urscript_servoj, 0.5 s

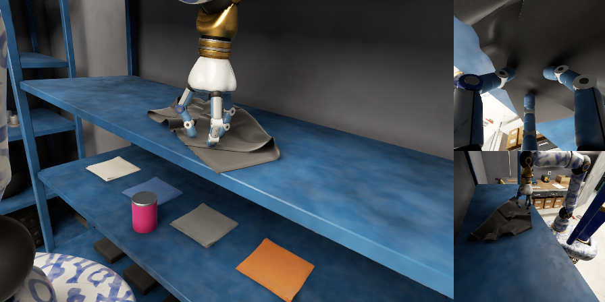R joints -18 2 23 94 0 85 62, 341 242 1238, -1 0 -100, 93 -36 -1, 47, tips 0 -31 146, 27 16 146, -27 16 146. Torso joints 591. Camera 295 -276 1424, 15 91 -39, 99 -13 10
servoj([-0.3222, 0.0325, 0.3939, 1.6435, -0.0042, 1.4749, 1.0897])
rq_move(170)
set_thumb([0.000, -0.031, 0.146])
set_index([0.027, 0.016, 0.146])
set_middle([-0.027, 0.016, 0.146])
set_torso([0.591])

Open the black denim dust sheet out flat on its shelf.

servoj([-0.3226, 0.0333, 0.3941, 1.6514, -0.0044, 1.4663, 1.0904])
rq_move(185)
set_thumb([0.000, -0.027, 0.146])
set_index([0.023, 0.014, 0.146])
set_middle([-0.024, 0.013, 0.146])
